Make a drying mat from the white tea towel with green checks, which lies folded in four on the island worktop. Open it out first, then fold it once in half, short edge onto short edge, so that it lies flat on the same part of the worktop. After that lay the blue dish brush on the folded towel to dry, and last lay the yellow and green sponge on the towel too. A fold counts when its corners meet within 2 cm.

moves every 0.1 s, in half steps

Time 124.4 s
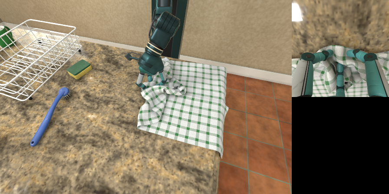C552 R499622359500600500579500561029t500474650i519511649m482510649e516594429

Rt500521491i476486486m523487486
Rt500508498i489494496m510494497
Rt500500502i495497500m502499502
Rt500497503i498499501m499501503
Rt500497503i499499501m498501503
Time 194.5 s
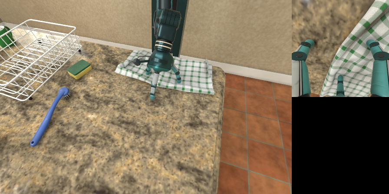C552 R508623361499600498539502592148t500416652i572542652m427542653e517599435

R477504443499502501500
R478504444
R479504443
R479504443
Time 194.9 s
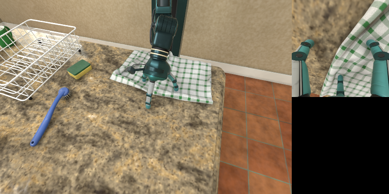C552 R504623351499600498540502592148t500416652i572542653m427542653e515593427

R478506441
R478506441i498499501m503498501
R479506443
R481506447496498502500i499499501
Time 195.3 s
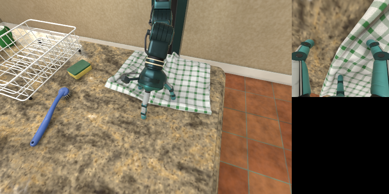C552 R500623339499600498540502592148t500416652i572542653m428542653e512584419

R484506452
R489506471i498499501
R494506486499500501500
hold
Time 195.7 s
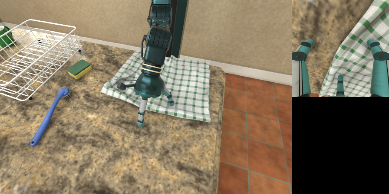C552 R497623332499600497539503592148t500416652i573542652m428542653e511579414

hold
Rm502499501
R500502500i497498501
R500482500
R501458501t500502500i496498500m503498500
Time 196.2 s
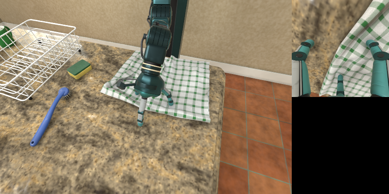C552 R497622332499600497539503592148t500417652i571541653m429541653e511579414

R511438518t500504501i496498501m504498501
R522438544t500502500i500500499m500500499
R531456572499500501500t500504500i497498499m502499499
R540476589499498501500t500506500i495497499m505497499
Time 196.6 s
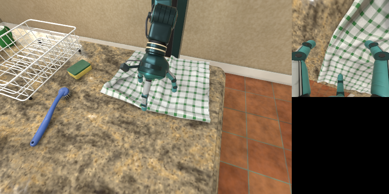C552 R502610342498600495539505592140t500421653i567539653m432539653e513583418

R545490599i496498500m503498500
R545494599500500500500t500505500i495497500m505497500
R543494600500500500500t500508500i496498500m504498500
R545494602t500508500i494497500m506497500
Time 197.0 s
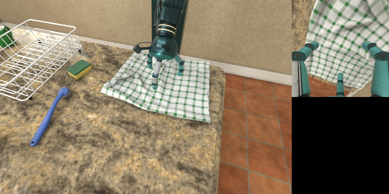C552 R511608362498600493539507592125t500430653i561535653m438536653e518595430

R546492600501498501500t500508500i491495500m509495500
R545492599500498500500t500506500i490494500m510494500
R543492597500500500500t500506500i490494500m510494500
R540492592501500501500t500506500i496498500m509495500
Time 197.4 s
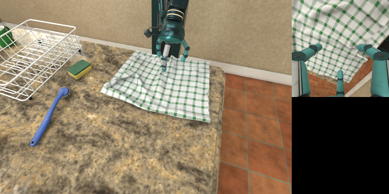C552 R520606382497600492538509592103t500438653i550529652m449529653e523603441

R534494575501500501500t500506500i496498500m504498500
R525496556t500506500i496498500m504498500
R514500532t500499500i494496500m505497500
Rt500510499i481489497m520489497
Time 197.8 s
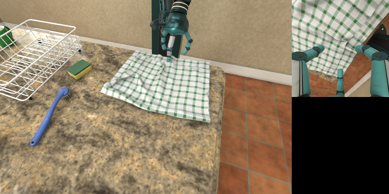C552 R524605392497600492538509592091t500443653i545526652m455526653e526606447

Rt500501500i499500500m501500500
Rt500503499
Rt500499500
Rm495503500
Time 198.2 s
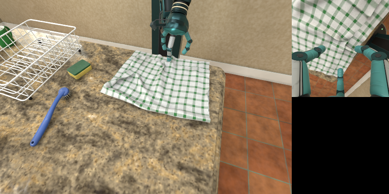C552 R524606392497600492538508592088t500447652i545526652m455526653e526605447

R499502499t500499500i503502500m497502500
R490514490500498500500t500497500i503502500m497502500
R479528481
R471538476500498500500t500495500i504502500m496502500
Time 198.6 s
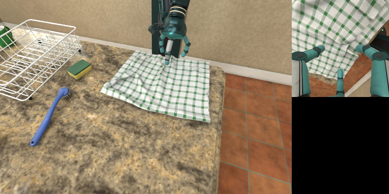C552 R521609389497600493537508592094t500444652i548528653m452528653e524606448

R469542474t500498500i502501500m498501500
R471544476t500495500i505503500m495503500
R474542478497498500500t500496500
R484534485
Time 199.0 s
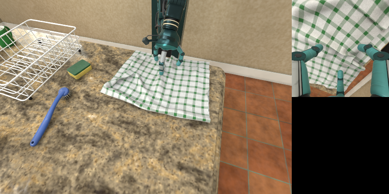C552 R516618385497600492536508593105t500439652i552530653m448530653e521608452

R493528493
R497524497
R499522501t500498500i501501500m498501500
R500514500t500497500i503502500m497502500
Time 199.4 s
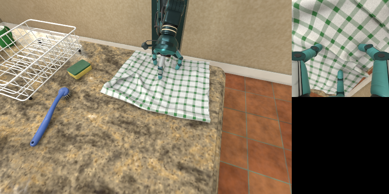C552 R515622384497600491536509593107t500438652i553531652m447531653e520609455

R500506497t500499500i502501500m498501500
R498506496t500496500i506503500m495503500
R497506494t500499500i504502500m497502500
R497506494500500500500t500494500i508505500m492504500
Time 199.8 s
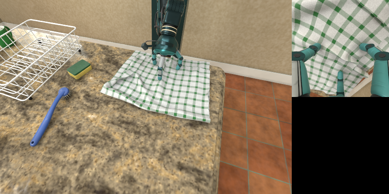C552 R515622383497600492536509593114t500435652i557533652m444533652e520609454

R497506494t500499500i504502500m496502500
R498506496t500494500i508505500m492505499
R498506496t500499500i504502500m496502499
R498506496t500494500i508505500m492505499
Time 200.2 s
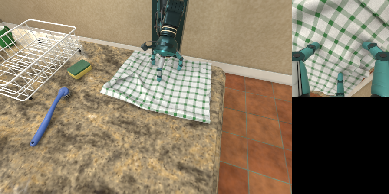C552 R515622382497600492536508593127t500430653i563536652m437536652e520609454

R498504496t500498500i504502500m496502500
R498504496t500493500i507504500m492504500
R497504494t500497500i503502500m496502500
Rt500494500i506504499m493504499
